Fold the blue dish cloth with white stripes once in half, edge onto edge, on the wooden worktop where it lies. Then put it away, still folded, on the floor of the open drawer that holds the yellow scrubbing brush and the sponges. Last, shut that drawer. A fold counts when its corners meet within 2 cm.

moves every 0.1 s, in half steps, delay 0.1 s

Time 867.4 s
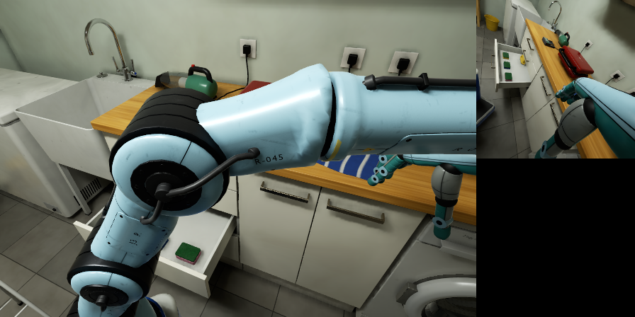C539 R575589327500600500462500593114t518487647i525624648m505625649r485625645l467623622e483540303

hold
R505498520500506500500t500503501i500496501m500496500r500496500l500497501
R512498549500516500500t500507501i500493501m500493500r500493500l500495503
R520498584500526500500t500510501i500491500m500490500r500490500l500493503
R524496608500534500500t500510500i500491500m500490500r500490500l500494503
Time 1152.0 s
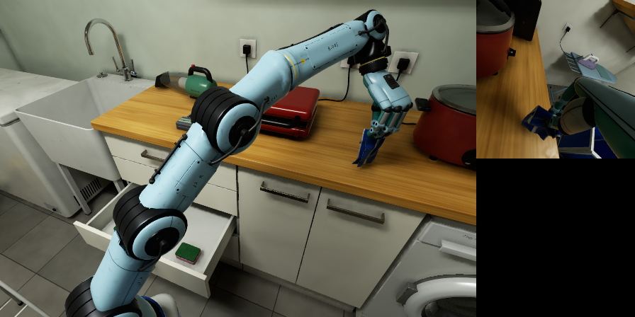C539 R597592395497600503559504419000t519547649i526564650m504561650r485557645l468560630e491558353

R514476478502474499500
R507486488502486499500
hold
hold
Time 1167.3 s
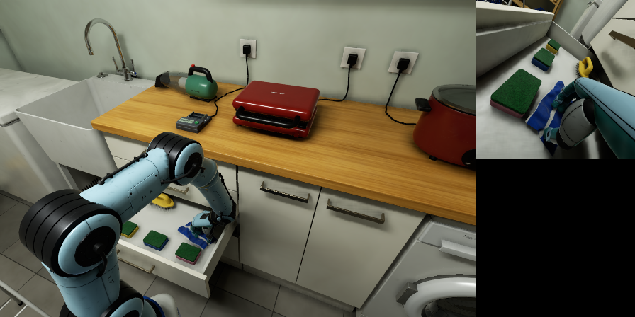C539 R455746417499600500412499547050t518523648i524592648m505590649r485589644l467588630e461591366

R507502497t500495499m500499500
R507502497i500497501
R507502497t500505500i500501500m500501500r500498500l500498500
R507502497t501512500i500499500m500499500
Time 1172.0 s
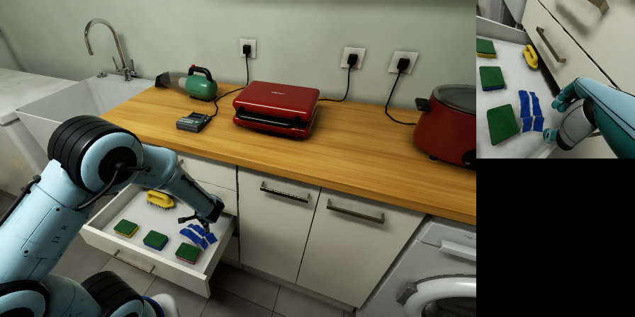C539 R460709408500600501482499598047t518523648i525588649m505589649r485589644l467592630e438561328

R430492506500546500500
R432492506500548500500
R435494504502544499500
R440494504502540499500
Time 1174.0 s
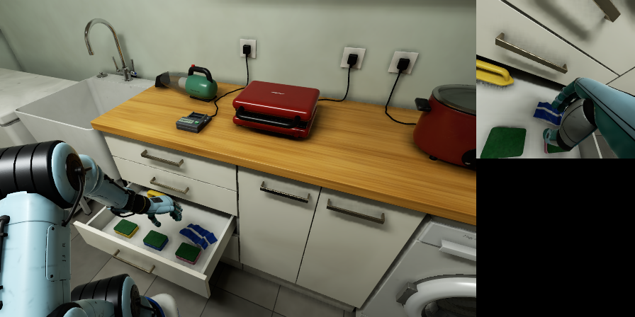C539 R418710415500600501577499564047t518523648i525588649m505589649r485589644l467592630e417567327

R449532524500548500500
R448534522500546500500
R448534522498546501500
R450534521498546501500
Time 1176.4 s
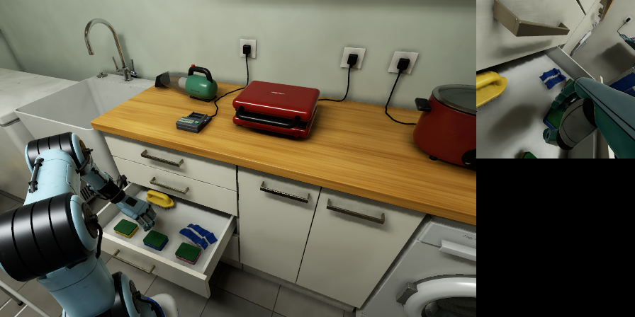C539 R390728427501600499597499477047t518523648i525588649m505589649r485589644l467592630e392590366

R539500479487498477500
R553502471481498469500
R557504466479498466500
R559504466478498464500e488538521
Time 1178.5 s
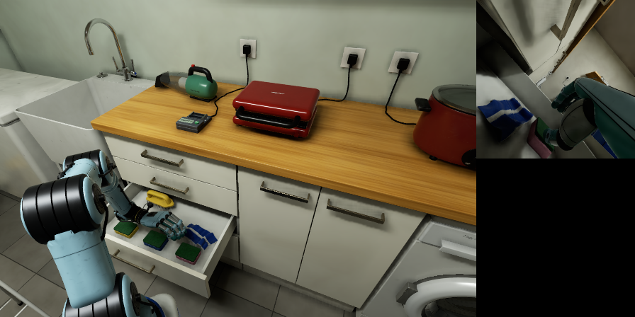C539 R430730410563567461571430493047t518524648i525588649m505589649r485589644l467591630e390615384

R497472495510472531500t500502500i500499500m500498500r500499500l500499500
R497472495511470532500t500502500i500499500m500499500r500499500l500499500e520408424
R497470493509470533500t500505500i500497500m500498500
R497470495509470533500t500499500i501500500m500499500
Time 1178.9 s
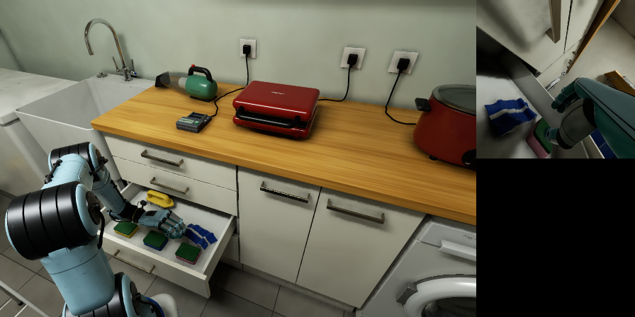C539 R430726409555580475583444503040t518528648i524586649m505587649r485587644l467589630e393600372

R497470495509470533500
R497472495512470534500i500501500
R497472495512470534500l500501500
R500472496509470533500
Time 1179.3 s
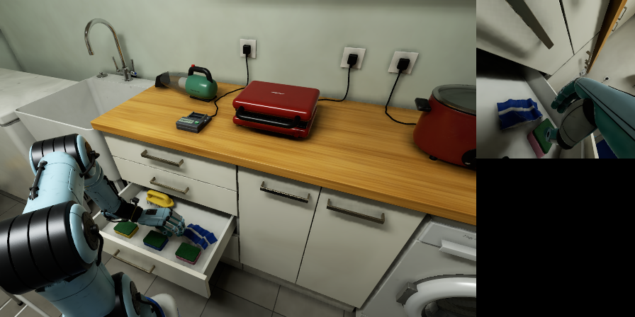C539 R429722409541591489591461516042t518526648i525586649m505586649r485587644l467589630e399585359

R503474496507468530500
R505480496504464527500
R508488494501462522500e545460426
R513492494499458516500
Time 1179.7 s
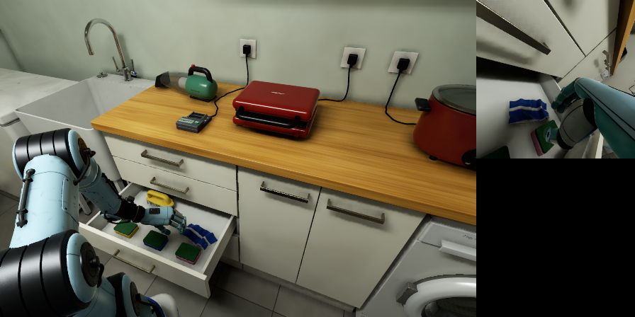C539 R429719409526597499591476534043t518526648i525586649m505586649r485587644l467589630e407575346

R516496497497456512500
R518498496496456511500
R518498496496456511500e535476457
R518498496496456511500e534474464
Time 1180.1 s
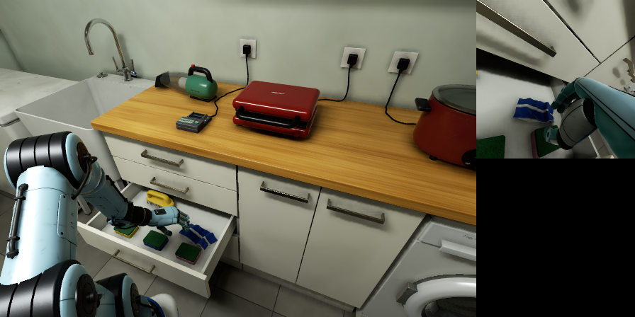C539 R431718409519598502580483557043t518526648i525586649m505586649r485587644l467589630e414571337

R516498497496456511500
R516500497496456511500
R518498496496456511500e533490453
R518500496496456511500e531492459
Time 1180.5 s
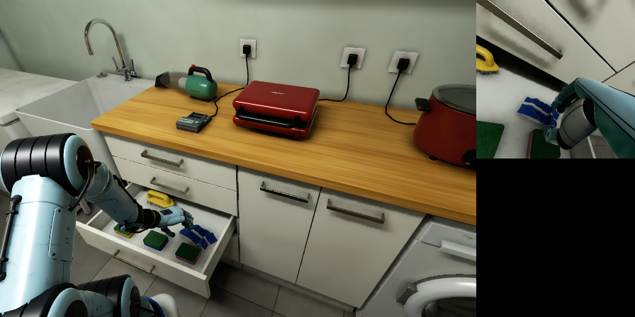C539 R434718408512599503563490577043t518526648i525586649m505586649r485587644l467589630e420568330

R519498498496456511500e530494460
R517498499496456511500e525502455
R517498499496456511500e523514445
R517500499495456509500e515528433
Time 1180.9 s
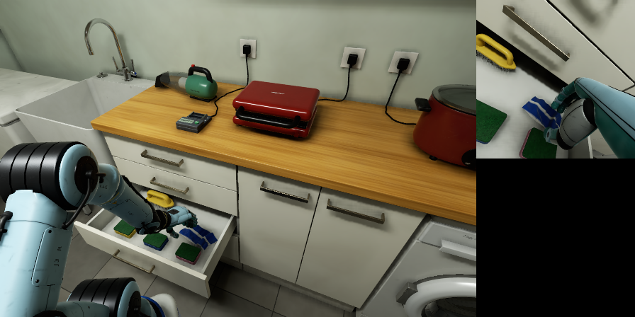C539 R436718408505600503541496591043t518526648i525586649m505586649r485587644l467589630e424568323

R515500499496464506500e509532438
R514502498497474504500e505530454
R513502500499480503500e502520472
R512502501500484500500e503510492
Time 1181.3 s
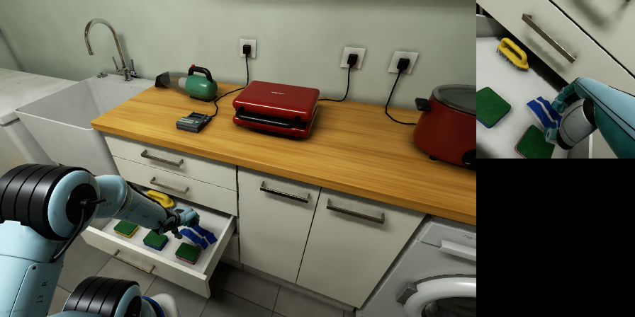C539 R438719407501600501523499597043t518526648i525586649m505586649r485587644l467589630e425573314

R510502502500482500500e506500508
R514506502502478499500
R518508505501470497500e524474564
R520514504501464497500e534472581
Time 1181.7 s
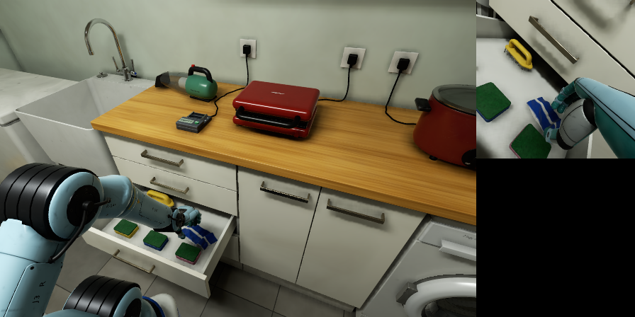C539 R441719408502600502511498599043t518526648i525586649m505586649r485587644l467589630e427571319

R520516506501458497500e542476589
R523516507501454497500
R525518506500454496500
R525516506500454496500
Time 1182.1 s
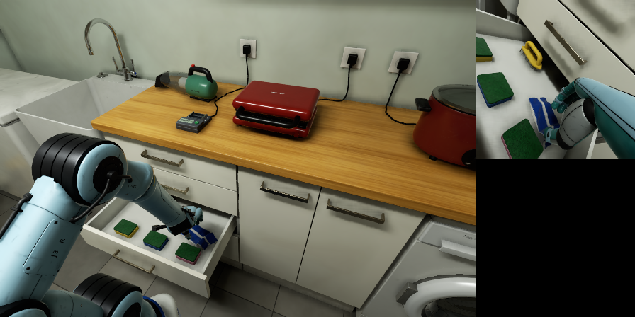C539 R445722409504600503485498599043t518526648i525586649m505586649r485587644l467589630e435567333

R526516508500454496500
R528516507501454497500
R528518507501454497500
R527518505501454497500
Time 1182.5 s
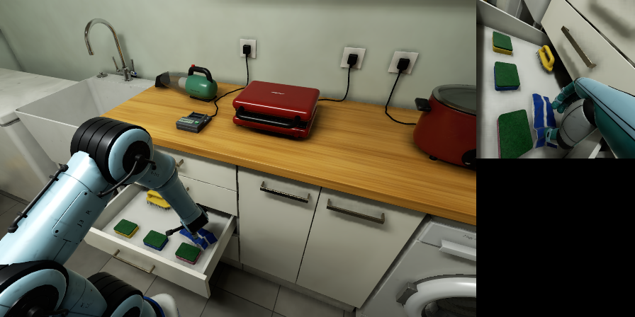C539 R449725410506600505458498591043t518526648i525586649m505586649r485587644l467589630e444568344

R528516507500454496500
R528518507500456496500
R527522510500456496500
R526530512499454498500
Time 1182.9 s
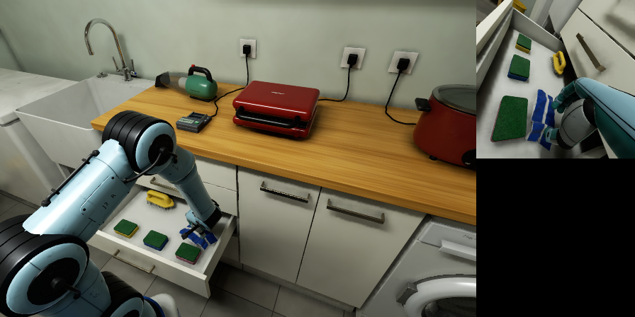C539 R454728412507600507435499576043t518526648i525586649m505586649r485587644l467589630e453570352

R524540518498454501500
R524548518496456502500e551550562
R522552518495458504500
R518544514495464504500
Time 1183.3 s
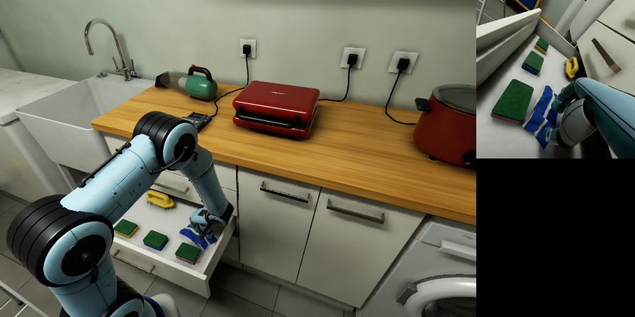C539 R458735415504600507417499556043t518526648i525586649m505586649r485587644l467589630e461577363

hold
R504510503
hold
hold
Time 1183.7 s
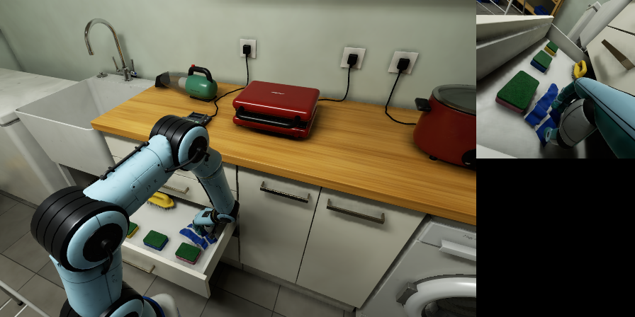C539 R459739416502600506412499548043t518526648i525586649m505586649r485587644l467589630e465581367

R500500500
R500502500m500499500r500499500l500499500
R495510503500504500500t500502500i500499500
R489522505498510501500t500500501i500500501
R485530505498514501500t500502500i500499500
R487534506498514501500t499500500
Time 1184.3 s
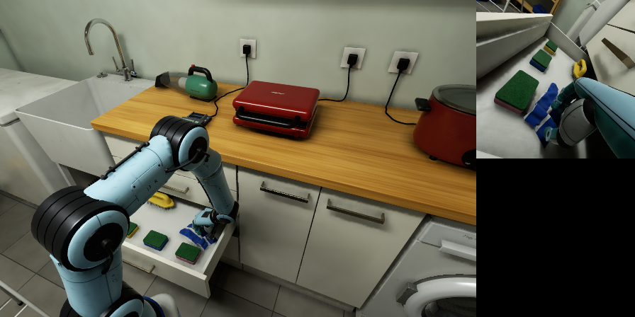C539 R458741416502600506414499551041t518526648i525586650m505585649r485586644l467589630e464583368

R490532502t499500500
R495528503500504500500t500499500
hold
R500508500
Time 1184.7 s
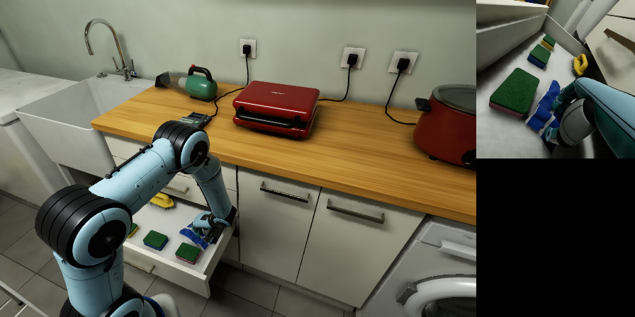C539 R457746417502600505416499555041t518526648i525585649m505585649r485586644l467589630e464587370

hold
hold
Rt500501500m500499500l500499500
Rt500504500i500496500m500495500r500496500l500495500
hold
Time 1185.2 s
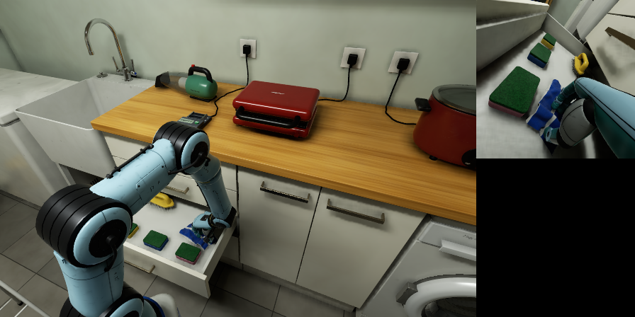C539 R457746417502600505417499555039t518527648i525584649m505583649r485585644l467587630e464587370

R500504500t500504500i500496500m500495500r500496500l500495500
Rt500504500i500496500m500495500r500496500l500495500
Rt500504500i500496500m500495500r500496500l500495500
R499506498t500504500i500496500m500495500r500496500l500495500
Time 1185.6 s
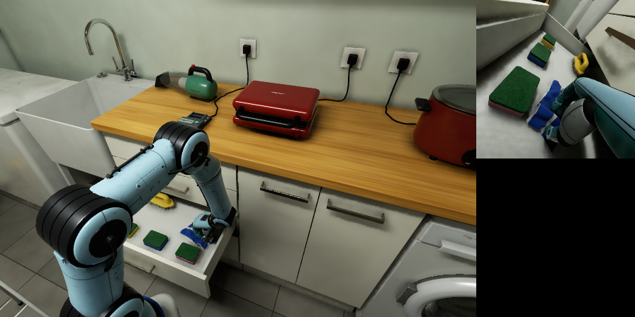C539 R457746417503600505417500555029t517531648i525578649m505577649r485579644l467580630e464587370

Rt500504500i500496500m500495500r500496500l500495500
R499504498t501505500i500496500m500495500r500496500l500495500
Rt501505500i500496500m500495500r500496500l500495500
Rt501505500i500496500m500495500r500496500l500495500
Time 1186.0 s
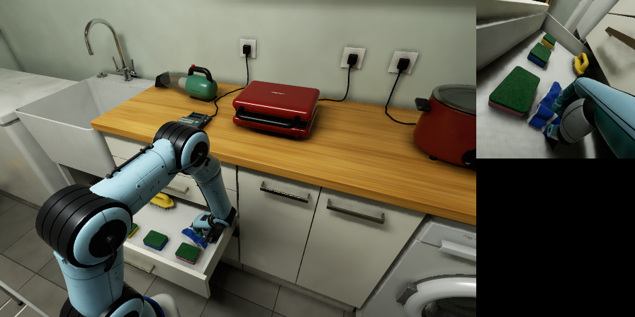C539 R457746417503600505417500555019t517535648i525573649m505570649r485574644l467573630e464587370

Rt500505500i500496500m500495500r500496500l500495500
Rt500505500i500495500m500495500r500496500l500495500
R499506498t500505500i500495500m500495500r500496500l500494500
Rt501505500i500495500m500495500r500496500l500494500
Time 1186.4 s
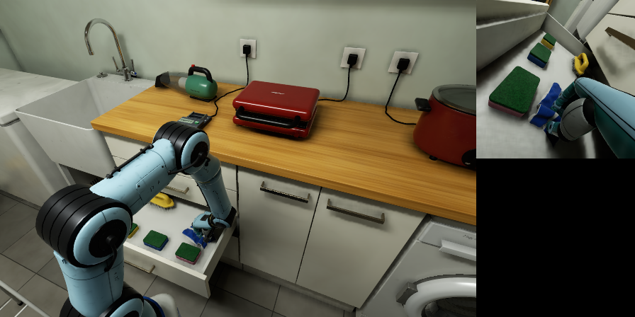C539 R457746417503600505417499555007t517540648i525568649m505564649r485569644l467567630e464587370

Rt501505500i500495500m500494500r500496500l501494500
R499504498t501505500i500495500m500495500r500496500l501495500
Rt501506500i500494500r500496500
Rt501501499i500494499m500497499r500496500
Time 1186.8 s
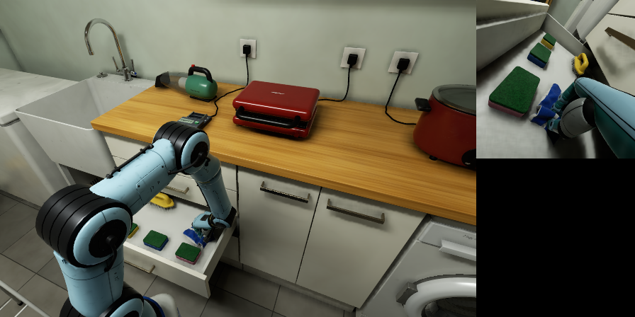C539 R457746417502600505417499555000t517543649i525563650m505560650r485563644l467560630e464587370

Rt501506498i500496498r500494500
Rt501513496i500494497m500495497
Rt502519495i499492497m500494497
Rt502521494i499490497m501493497
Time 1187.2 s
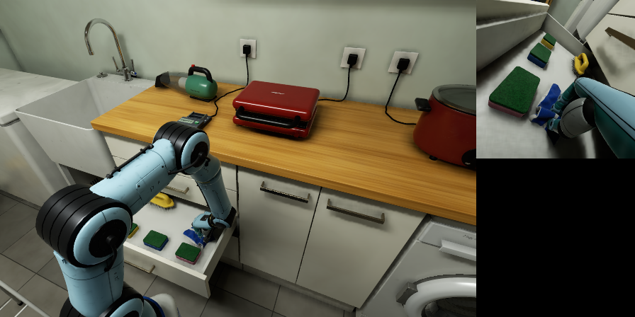C539 R457746417502600505417499555000t517544648i525561649m504559650r485558644l468559630e464587370

hold
hold
Rt502520493
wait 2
R497488499
R493468499499500498500
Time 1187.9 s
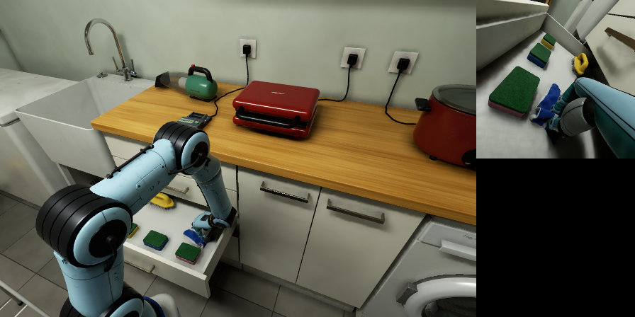C539 R457746417502600505417499555000t518544649i525561650m505560651r485558644l468559630e464586370

R486444498501500497500
R480428494503500496500
R470412488505500496500
R458402482
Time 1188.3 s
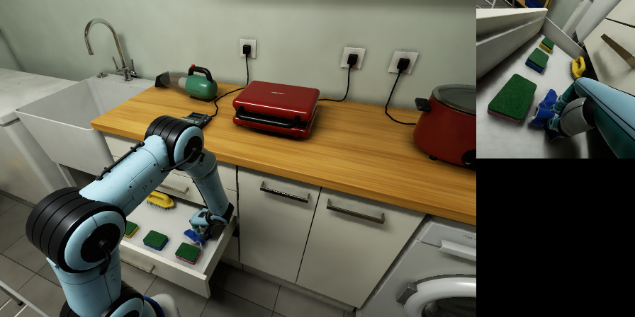C539 R454737416504600506417500555000t518544649i525561650m505560651r485558644l468559630e459576365

R447396481504500498500
R439398482
R432400488
R427404490498500501500e435428438
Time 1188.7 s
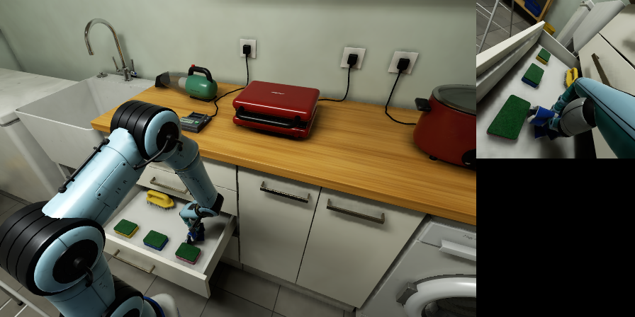C539 R445719413506599508417500555000t518544649i525561650m505560651r485558644l468559630e448562353

R421410497496500502500e437436441
R414418505
R405432518497498504500
R398444528497496504500
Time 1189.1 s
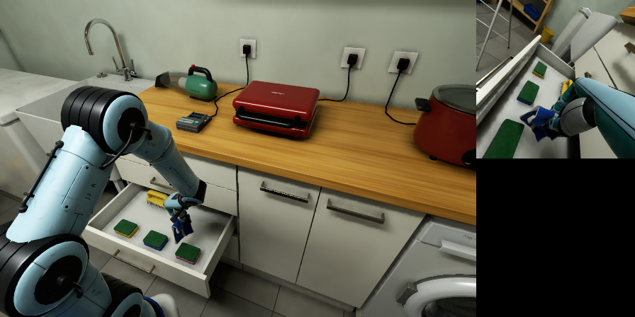C539 R431704413506600507417501555000t518544649i525561650m505560651r485558644l468559630e437551344

R395454534497496504500
R393458540499494503500
R391460540
R391462540499496503500
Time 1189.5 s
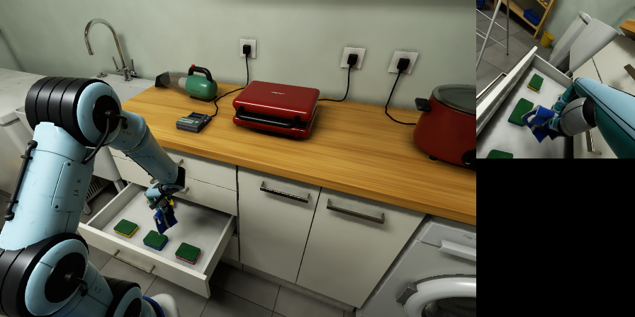C539 R413696419505600506415501553000t518544649i525561650m505560651r485558644l468559630e429547344

R391464540499496503500
R392470542499494503500
R390478543
R389486546501496502500
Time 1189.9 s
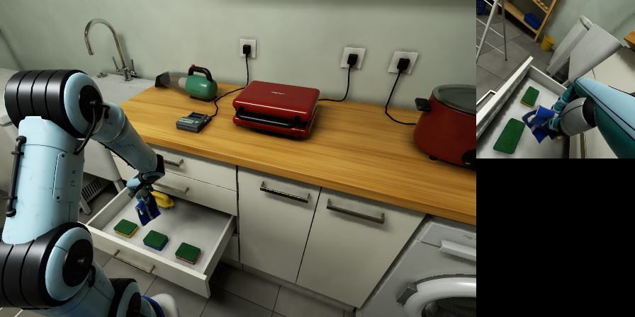C539 R395690426504600505414501551000t518544649i525561650m505560651r485558644l468559630e422545347

R388492548501496502500e457514531
R389494550501494502500
R392496547
R399496543501496502500
